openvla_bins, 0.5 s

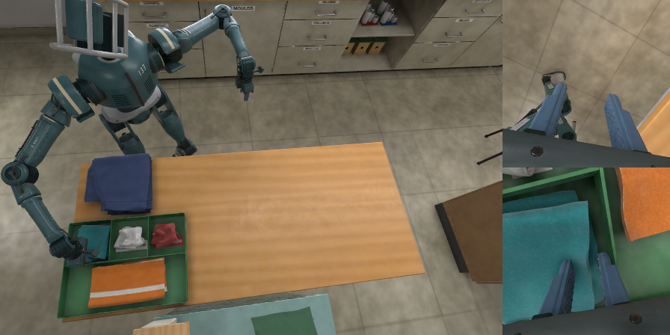R -692 377 1179, -7 45 89, 12 89 -44, 27. L -35 -368 1396, -8 39 92, 35 87 -34, 44. Base. Camera 1323, 8 -38 -92

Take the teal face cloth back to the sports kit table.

129 130 133 128 128 128 64 128 128 128 128 128 128 102 128 128 128
